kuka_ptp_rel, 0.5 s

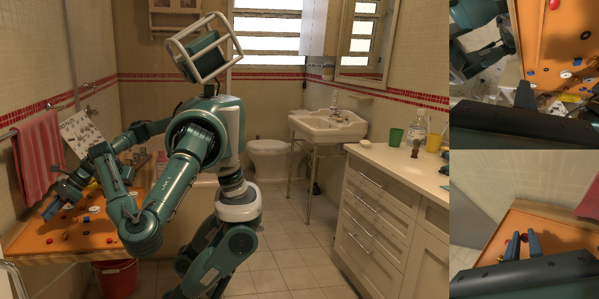R joints 74 -4 -94 73 -142 45 53, 541 207 73, 55 52 -65, 69 -73 0, 17. L joints 27 60 -26 136 95 -83 -35, 299 150 140, -5 -57 -82, 100 -9 0, 0. Torso joints 356. Base. Camera -60 1086 590, 3 -95 -30, -100 -3 2

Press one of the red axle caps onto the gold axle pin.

R: PTP_REL {A1 2.52, A2 3.07, A3 2.34, A4 6.81, A5 5.18, A6 19.79, A7 10.95}
R: GRIP(8.0)
L: PTP_REL {A1 -0.02, A2 -0.02, A3 -0.03, A4 -0.01, A5 -0.05, A6 0.01, A7 -0.01}
